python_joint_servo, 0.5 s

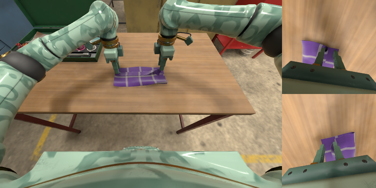R joints 109 24 -97 87 130 -105 2, 552 -103 37, -5 -1 -100, -100 -6 5, 28. L joints 89 25 -70 87 131 -134 23, 541 123 25, -12 0 -99, 99 6 -12, 28. Torso joints 217. Base. Head 0 60. Camera 187 0 383, 50 0 -87, 0 -100 0
right.servo_j([1.898, 0.418, -1.693, 1.513, 2.271, -1.837, 0.029])
right.gripper.move(0.028)
left.servo_j([1.549, 0.437, -1.224, 1.518, 2.294, -2.339, 0.399])
left.gripper.move(0.028)
torso.move(0.217)
base.move(0.000, 0.000, 0.000)
head.move(-0.001, 1.051)

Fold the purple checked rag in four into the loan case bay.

right.servo_j([1.925, 0.544, -1.724, 1.982, 1.924, -1.690, 0.338])
right.gripper.move(0.026)
